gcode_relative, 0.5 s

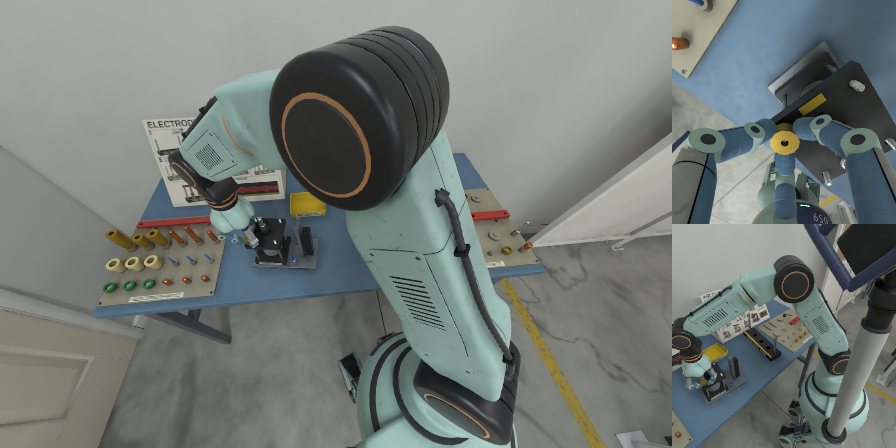R 428 269 1009, 0 1 -100, -10 -100 0, 19, tips 0 -16 146, 15 8 146, -15 10 147. Base. Head -24 54. Camera 39 180 1520, 53 -24 -81, -41 -91 0

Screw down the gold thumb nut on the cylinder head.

G91 G1 X-0.7 Y-0.6 Z0.8 A0.0 B0.1 C-9.5 S3.8
M100 (thumb) 0.0 -5.9 3.5
M100 (index) 7.0 3.5 5.6
M100 (middle) -7.5 4.9 5.9
